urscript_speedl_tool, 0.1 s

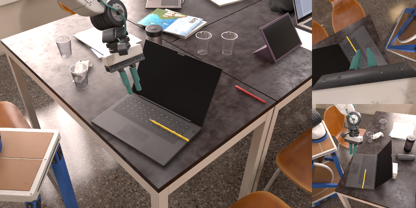R -78 611 804, 28 90 -33, -86 8 -50, 18. Camera 1560, -1 64 77, 100 2 0

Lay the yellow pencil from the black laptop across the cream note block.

speedl(in_tool([-0.118, -0.088, 0.137, 0.15, 0.32, -0.55]), a=5)
rq_move(213)
